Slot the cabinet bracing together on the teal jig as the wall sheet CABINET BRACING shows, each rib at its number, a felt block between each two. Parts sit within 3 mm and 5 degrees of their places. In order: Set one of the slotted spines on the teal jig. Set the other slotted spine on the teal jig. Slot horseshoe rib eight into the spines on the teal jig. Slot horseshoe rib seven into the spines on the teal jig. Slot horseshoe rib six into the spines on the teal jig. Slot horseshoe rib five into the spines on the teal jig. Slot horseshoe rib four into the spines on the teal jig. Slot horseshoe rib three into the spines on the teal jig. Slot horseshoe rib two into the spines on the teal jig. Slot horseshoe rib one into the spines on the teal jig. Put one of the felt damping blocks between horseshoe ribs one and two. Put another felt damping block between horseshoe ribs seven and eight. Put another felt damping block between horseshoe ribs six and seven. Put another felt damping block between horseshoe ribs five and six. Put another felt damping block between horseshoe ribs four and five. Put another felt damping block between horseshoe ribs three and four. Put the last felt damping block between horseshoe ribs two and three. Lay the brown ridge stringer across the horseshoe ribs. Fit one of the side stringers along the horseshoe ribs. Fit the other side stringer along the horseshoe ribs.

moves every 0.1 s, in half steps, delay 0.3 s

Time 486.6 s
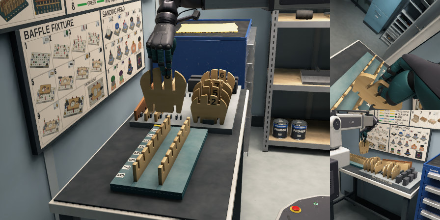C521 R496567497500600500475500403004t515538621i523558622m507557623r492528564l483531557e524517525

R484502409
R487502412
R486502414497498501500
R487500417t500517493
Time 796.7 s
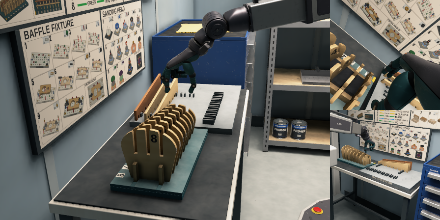C521 R505588522500600500403500526062t515509622i523585623m506586623r492531579l482532571e558534519

R506502511t500503500i500498500m500499500
R515506521t500498500i500499500m500499500r500500501
R524508536t500502500i500497500m500498500
R530508547t500502500i500498500r500500499l501500500
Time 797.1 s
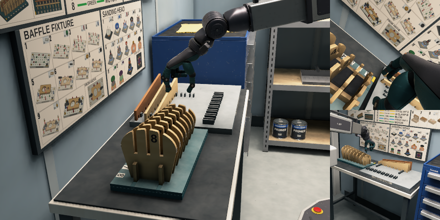C521 R506588523500600501403500526054t515513622i523583623m506582623r492531578l482532570e558534520

R534510553t500499500r499500500l501500501
R538514553t500502500i500497500m500497500
R539514556t500505500i500495500m500496500
R539512558t500509500i500494500m500494500r500500499
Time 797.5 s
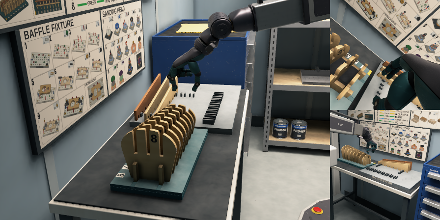C521 R512590532500600500403500526051t515514622i523580623m506580623r491531578l482533570e565535528

R537510557t500510500i500495500m500493500
R533512555i500495500
R527510548t500506500i500495500m500496500
R519508536t500503500i500495500m500496500
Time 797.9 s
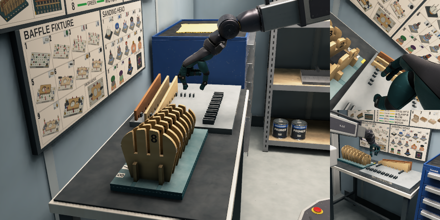C521 R521593544500600500403500526037t515522622i523574623m506574623r491531579l482532571e573537538

R515506526t500503500i500495500m500496500
R511504520t500503500i500496500m500496500
R504502510t500504499m500499500l501500500
Rt501511497i500495499m500496499r500499496l501499497
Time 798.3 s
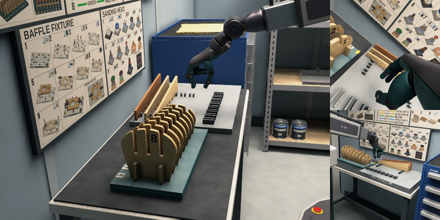C521 R526594553500600500403500526026t515527622i523568623m506568623r491531578l482532571e578538545

Rt499500500i500499500m500501500r500500499l501500500
Rt500505498i500496499m500497499r500500499l501500500
R499500502t499496502i500502501m500500501r500500501l500501502
Rt500497501
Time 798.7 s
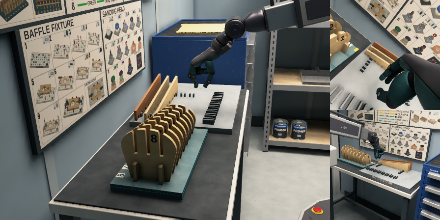C521 R527595554500600500403500526015t516534621i523563623m506565622r491531577l482532569e578539546

B503498500
B510493500
Rt500499500 B520487500
R496504505498500499500 B530480500
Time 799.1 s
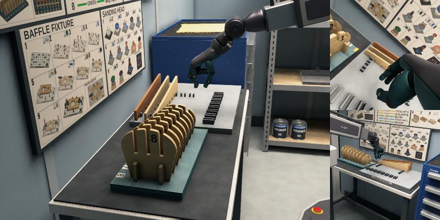C521 R526594554500600501403500526019t515531622i523565623m506565623r491531578l481532570e578539546

B539475500
B545471500
B548468500
B552465500
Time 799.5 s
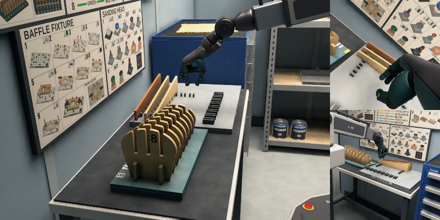C521 R515595565500600500403500526020t515530622i523566623m506565623r491531578l481532570e566539557

B551466500
B547469500
B542472501
B536476501
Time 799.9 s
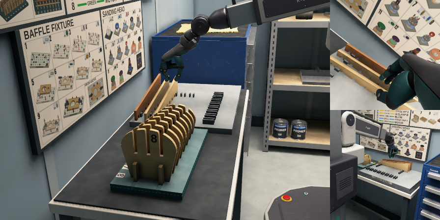C521 R495595583500600500403500526020t515530622i523566623m506565623r491531578l481532570e547539574

B527482500
B516490500
hold
hold
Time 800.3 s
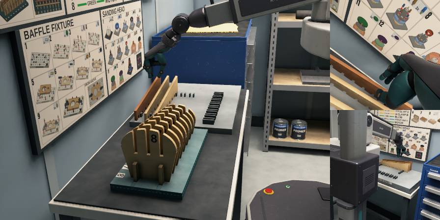C521 R481595595500600500403500526020t515530622i523566623m506565623r491531578l481532570e533539587

hold
hold
hold
hold
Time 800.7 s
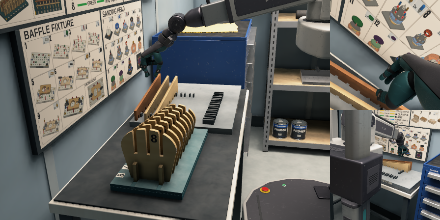C521 R480595596500600500403500526020t515530622i523566623m506565623r491531578l481532570e532539588

hold
R499506502
R498514504
R498522504
R497528503
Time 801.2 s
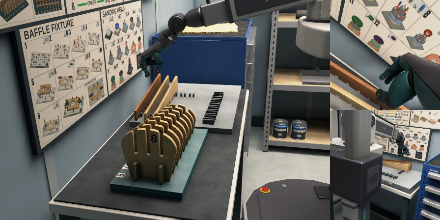C521 R480595596500600500403500526020t515530622i523566623m506565623r491531578l481532570e532539588

R497528501
R499528502
R499528502
R499526502
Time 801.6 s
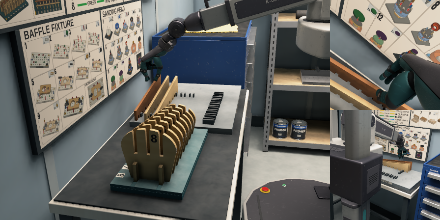C521 R480601596500600500403500526020t515530622i523566623m506565623r491531578l481532570e531544588

R500522500
R500518500
R499512502
R499508502
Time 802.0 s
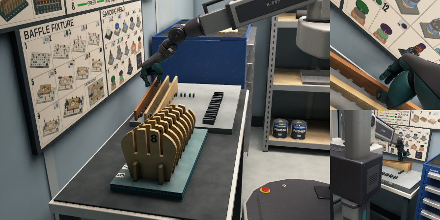C521 R480606596500600500403500526020t515530622i523566623m506565623r491531578l481532570e531548588

hold
hold
hold
Rt500503500i500494499m500496500
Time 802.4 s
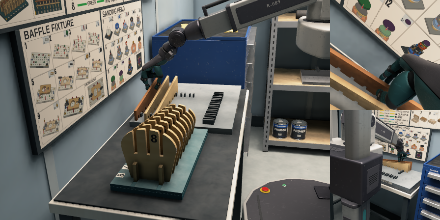C521 R480608596500600500403500526020t515530622i523566623m506565623r491531578l481532570e531550588

Rt500505500i500493499m500495500
Ri500494499m500495500
Rt500504500i500496499m500495500
Rt500503500i500496499m500495500
Rt500503500m500494500
Rt500501500i500504501m500499500
